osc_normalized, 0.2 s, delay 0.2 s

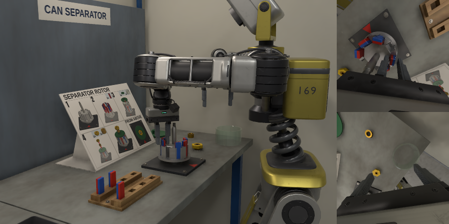R 203 -442 1001, 0 0 -100, -90 -44 0, 110. L 375 -104 916, 0 0 -100, 88 48 0, 24. Base. Camera 114 1056 1248, 20 -96 -19, -98 -20 0

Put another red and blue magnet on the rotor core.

[0.000, 0.000, 0.000, 0.000, 0.000, 0.000, -1.00, 0.018, 0.058, 0.107, 0.000, 0.001, -0.042, 0.56, 0.000, 0.000, 0.000]
